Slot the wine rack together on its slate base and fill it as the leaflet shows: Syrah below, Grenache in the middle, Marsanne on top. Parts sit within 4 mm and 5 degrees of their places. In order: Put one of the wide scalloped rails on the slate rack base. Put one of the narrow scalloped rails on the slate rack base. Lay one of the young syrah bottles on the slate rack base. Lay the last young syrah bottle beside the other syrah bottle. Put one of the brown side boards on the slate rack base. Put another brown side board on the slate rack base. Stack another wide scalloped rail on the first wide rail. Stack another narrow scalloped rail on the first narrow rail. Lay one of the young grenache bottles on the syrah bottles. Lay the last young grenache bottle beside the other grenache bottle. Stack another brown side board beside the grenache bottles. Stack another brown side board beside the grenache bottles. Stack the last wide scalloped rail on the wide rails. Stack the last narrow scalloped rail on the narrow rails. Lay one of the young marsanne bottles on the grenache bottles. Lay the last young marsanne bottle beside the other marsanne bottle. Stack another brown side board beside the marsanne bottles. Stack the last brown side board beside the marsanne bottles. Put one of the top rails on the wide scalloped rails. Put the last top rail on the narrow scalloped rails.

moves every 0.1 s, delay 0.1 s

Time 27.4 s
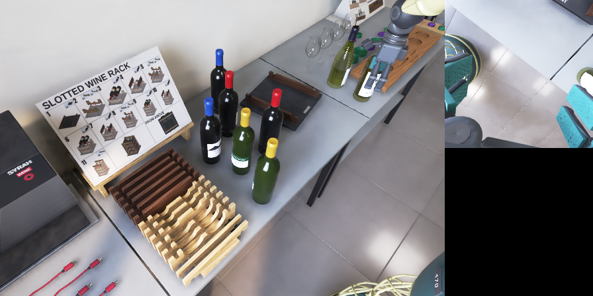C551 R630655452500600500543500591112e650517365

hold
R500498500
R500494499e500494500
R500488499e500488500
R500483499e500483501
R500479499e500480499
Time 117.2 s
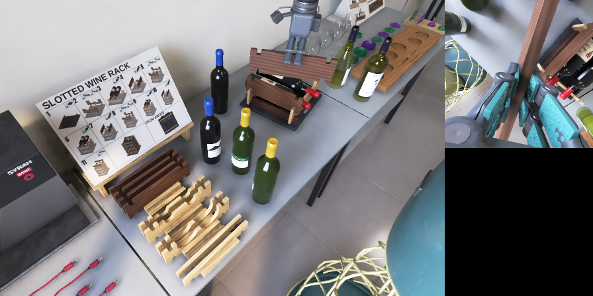C551 R557628447499600500527500596012e654500434

R525508548500512500500e519510511
R523511549500511500500e516513514
R523514549501511499500e512514513
R521516549501511499500
R518517549501510500500
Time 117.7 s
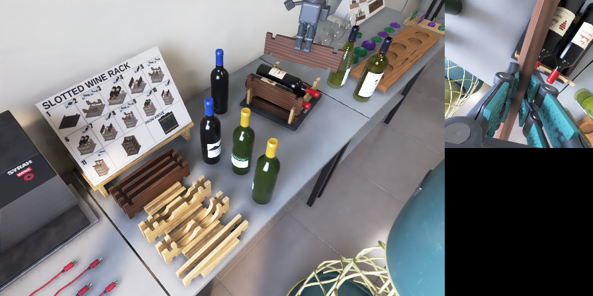C551 R570635474500600500547500588012e662507441

R517518548501510500500
R516521548501508500500e502521517
R515523548501506500500e502525519
R515526547501504500500e499526519
R513527545501502500500e497527519
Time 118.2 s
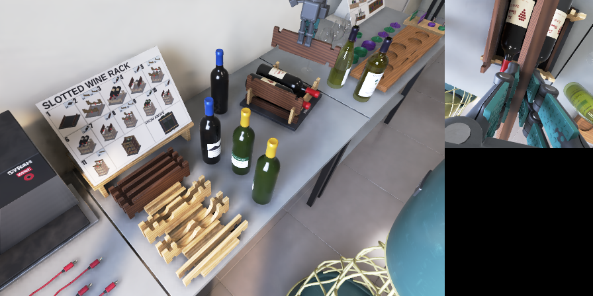C551 R578645498500600500558500582012e663516449

R510530542501501500500e495530519
R509534540e492532519
R509539538e490534519
R507542534e489535518
R505543526e488534516
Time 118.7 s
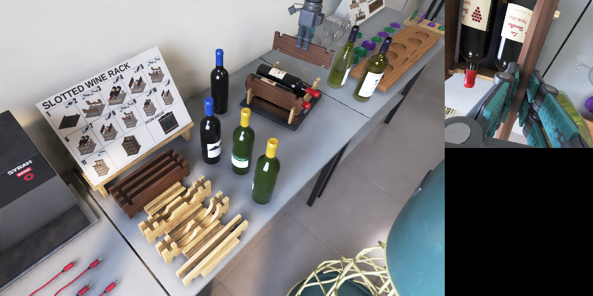C551 R583667522500600499559500581012e659538462

R504541517e489530513
R502534508e491522509
R501526502e492516506
R500514499e495508503
Re498502501
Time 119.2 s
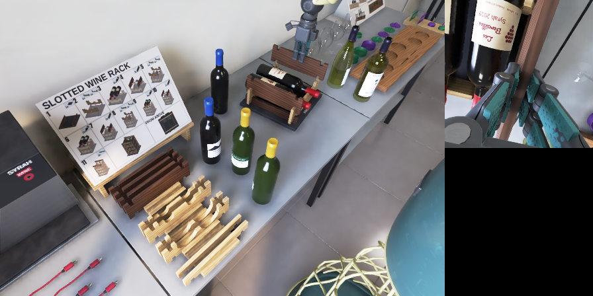C551 R585684527500600500559500581012e654549466

hold
hold
hold
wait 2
R499498498
hold
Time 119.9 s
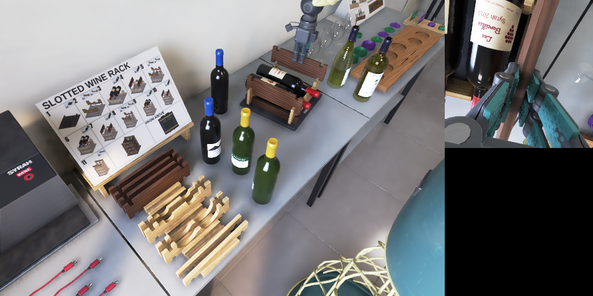C551 R585684527500600500559500581012e654549466

hold
hold
hold
R500501499
R500503499500500499500
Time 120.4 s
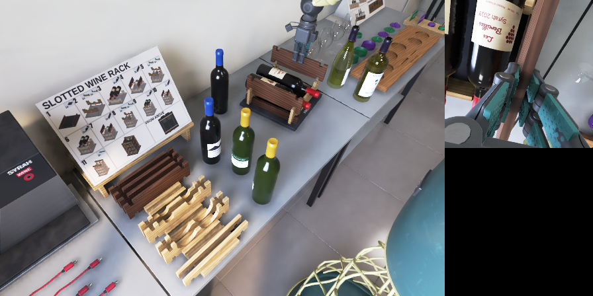C551 R584684527500600500559500581012e654549466

R499504499
R499504499
R500504499
R500504499
R500504498
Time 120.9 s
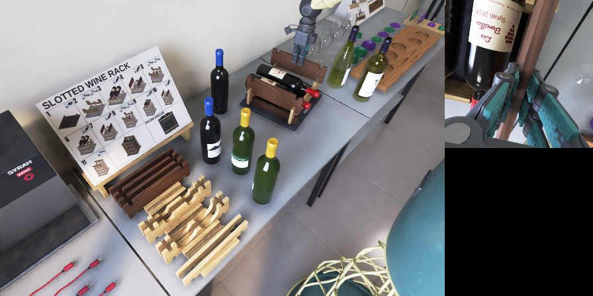C551 R584687527500600500559499581012e652550467

R500505498
R500505499
R499504499
R499503499
R500504499
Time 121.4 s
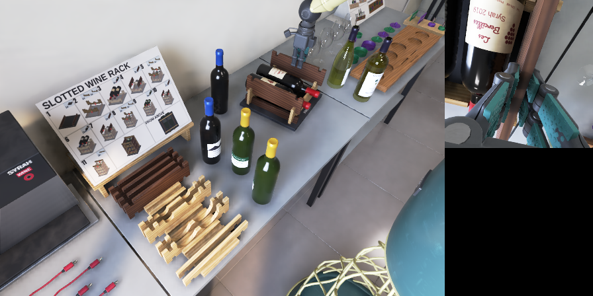C551 R584690527500600500559499581012e651552467

R500505499
R500505499
R500504499
R500504499
hold
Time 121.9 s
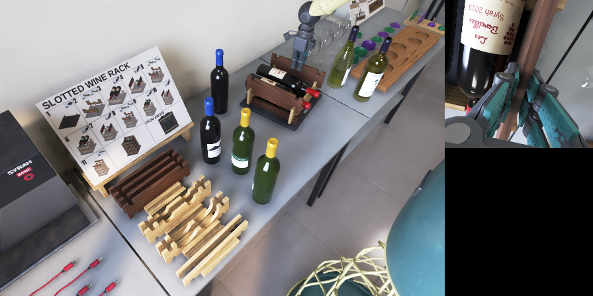C551 R584693527500600501559499581012e650554468

hold
R500501499
R500500499500500500514
R500500499500500500510
hold
